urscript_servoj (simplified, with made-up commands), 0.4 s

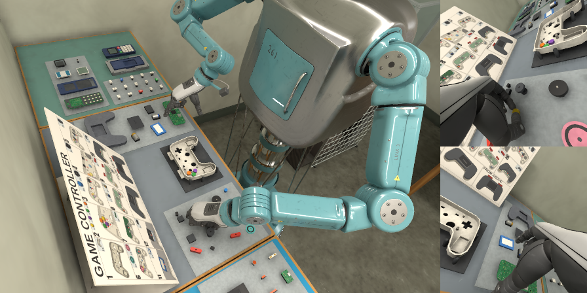R joints 41 42 -83 134 5 -102 100, 329 -161 69, 0 1 -100, 95 -31 0, 72, tips 15 -12 123, 15 105 124, 6 44 74. L joints 25 42 -43 97 52 -49 -11, 447 201 6, 0 0 -100, -72 70 0, 2, tips 18 -34 106, 18 -58 108, 7 -43 71. Torso joints 408. Base. Camera 687 462 756, -44 -49 -76, -84 52 15
right: servoj([0.7140, 0.7374, -1.4551, 2.3305, 0.0935, -1.7812, 1.7467])
right: rq_move(64)
right: set_thumb([0.015, -0.012, 0.123])
right: set_index([0.015, 0.105, 0.124])
right: set_middle([0.006, 0.044, 0.074])
left: servoj([0.4365, 0.7372, -0.7567, 1.6903, 0.9004, -0.8585, -0.1924])
left: rq_move(251)
left: set_thumb([0.018, -0.034, 0.106])
left: set_index([0.018, -0.058, 0.108])
left: set_middle([0.007, -0.043, 0.071])
set_torso([0.408])
set_base([0.000, 0.000, 0.0000])

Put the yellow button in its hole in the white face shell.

right: set_index([0.015, 0.106, 0.124])
left: servoj([0.4570, 0.7662, -0.7381, 1.7684, 0.9057, -0.9232, -0.1435])
left: rq_move(255)
left: set_thumb([0.018, -0.035, 0.106])
left: set_index([0.018, -0.057, 0.108])
